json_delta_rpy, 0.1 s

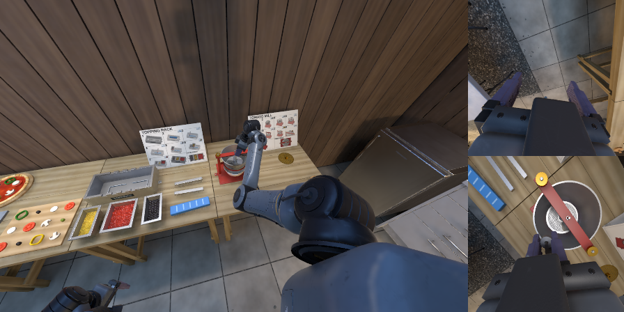R 335 -691 1076, 31 2 -95, 3 -100 -1, 23. L 568 59 1015, 0 0 -100, 0 -100 0, 94. Base. Head -74 48. Camera 182 -76 1748, 19 -64 -74, -96 -28 0

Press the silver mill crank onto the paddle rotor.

{"right": {"position": {"x": 5.7, "y": -8.5, "z": -0.2}, "rotation": {"roll": -0.1, "pitch": -0.1, "yaw": 4.1}, "grip": 0.00}}
